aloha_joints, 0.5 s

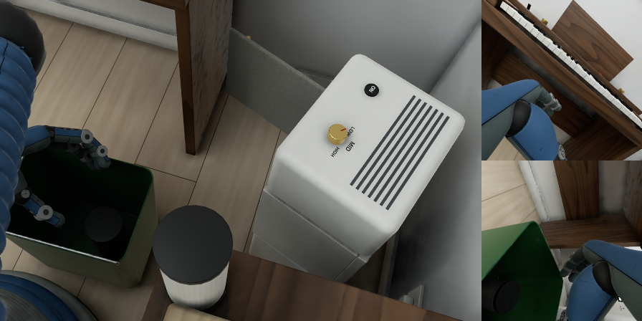R joints 80 -18 36 87 70 97 -67, 456 -90 382, -12 -73 -67, 99 -17 0, 116, tips 26 4 198, 37 146 200, 7 145 199, -22 146 193. L joints 105 22 2 122 -44 80 61, 600 180 613, 36 -87 -33, -92 -39 5, 154, tips 26 17 196, 37 -167 198, 7 -168 200, -22 -169 194. Torso joints 20. Camera 131 -488 1441, 42 7 -90, 29 -96 6
[1.840, 0.383, 0.035, 2.133, -0.767, 1.396, 1.072, 1.00, 0.026, 0.017, 0.196, 0.037, -0.167, 0.198, 0.007, -0.168, 0.200, -0.022, -0.169, 0.194, 1.393, -0.321, 0.629, 1.524, 1.218, 1.697, -1.172, 0.75, 0.026, 0.004, 0.198, 0.037, 0.146, 0.200, 0.007, 0.145, 0.199, -0.022, 0.146, 0.193, 0.020]

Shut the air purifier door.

[1.840, 0.382, 0.035, 2.133, -0.767, 1.397, 1.072, 1.00, 0.026, 0.017, 0.196, 0.037, -0.167, 0.199, 0.007, -0.168, 0.200, -0.022, -0.169, 0.194, 1.554, -0.269, 0.711, 1.702, 1.267, 1.726, -1.165, 0.60, 0.026, 0.019, 0.198, 0.037, 0.130, 0.200, 0.007, 0.131, 0.199, -0.022, 0.132, 0.193, 0.021]
